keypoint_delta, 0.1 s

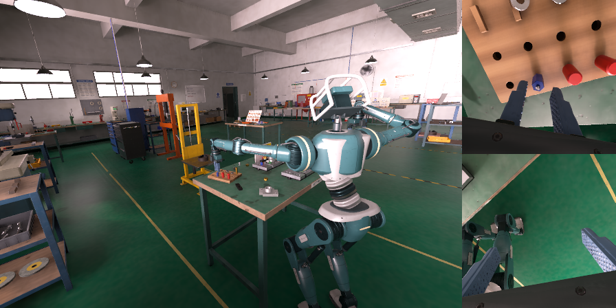R 865 301 1338, 0 100 0, 96 0 29, 110. L -130 496 1336, 0 100 0, 43 0 -90, 32. Base. Camera 568, -2 27 96, 100 6 0

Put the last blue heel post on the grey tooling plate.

L500523501501499500502499500 B500500500
